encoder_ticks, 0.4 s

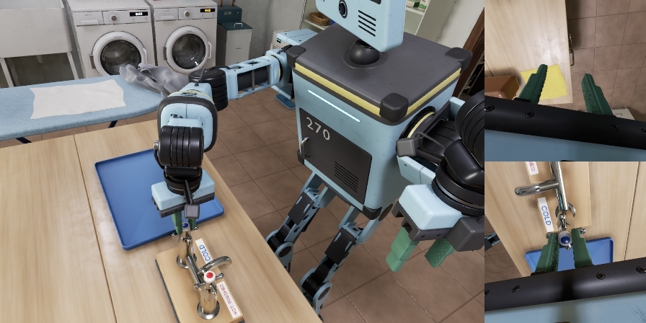R joints 109 -2 -78 56 82 -99 -29, 568 25 1028, 0 0 -100, 100 -6 0, 20. L joints 159 67 -109 108 -65 109 108, 389 373 1209, 1 1 -100, -91 42 -1, 52. Torso joints 457. Base. Camera 755 427 1563, -49 -61 -63, -82 57 9
3286,2029,1158,2686,2982,919,1714,20,3851,2807,812,3281,1311,3285,3272,52,457,0,0,2048

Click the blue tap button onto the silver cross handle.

3287,2027,1158,2682,2981,920,1713,35,3851,2807,812,3282,1311,3285,3272,52,457,0,0,2048
